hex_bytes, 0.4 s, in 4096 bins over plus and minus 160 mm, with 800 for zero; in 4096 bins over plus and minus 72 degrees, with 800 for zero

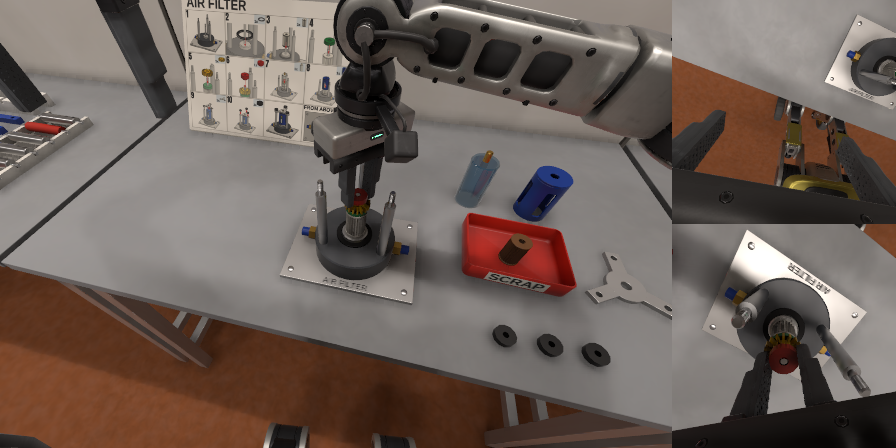R 32 285 298, -1 100 0, -85 -1 -52, 26. L -204 113 233, 0 100 0, 100 0 -9, 110. Base. Head 5 50. Camera 426, 0 77 64, 100 0 0

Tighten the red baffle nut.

8008008007FF802945CC8800800800800800800000800800800800800
